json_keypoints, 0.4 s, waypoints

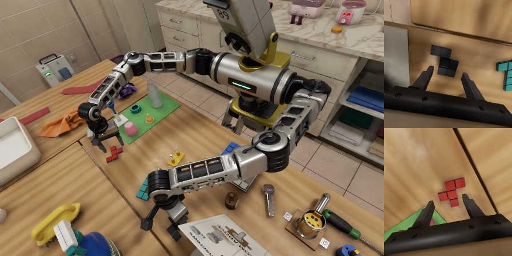R 532 -376 46, 1 0 -100, 90 -44 1, 67. L 575 44 46, 0 0 -100, -14 -99 0, 67. Base. Camera 665 299 714, -45 -50 -74, -63 76 -13
{"right": {"points": [531.5, -376.1, 165.6, 493.2, -356.8, 45.4, 571.2, -395.4, 45.9]}, "left": {"points": [575.1, 44.0, 166.0, 569.3, 0.7, 46.0, 581.2, 87.1, 46.0]}, "base": [0.0, 0.0, 0.000]}

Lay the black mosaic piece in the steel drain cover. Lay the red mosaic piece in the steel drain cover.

{"right": {"points": [532.0, -375.3, 139.8, 493.7, -355.9, 19.6, 571.6, -394.5, 20.0]}, "left": {"points": [575.5, 44.7, 139.3, 569.6, 1.4, 19.3, 581.5, 87.8, 19.2]}, "base": [-0.1, 0.0, 0.000]}
